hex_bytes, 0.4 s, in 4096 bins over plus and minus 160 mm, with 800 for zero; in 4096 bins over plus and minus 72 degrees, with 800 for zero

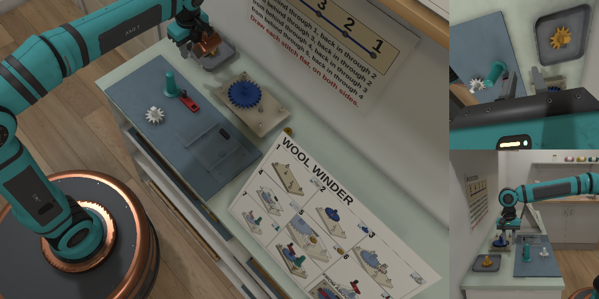R -66 884 762, 0 100 1, 74 -1 67, 32. Base. Camera 1001, 4 90 44, 100 -4 0

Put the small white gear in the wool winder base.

6A133E7D7800800800B64800800800
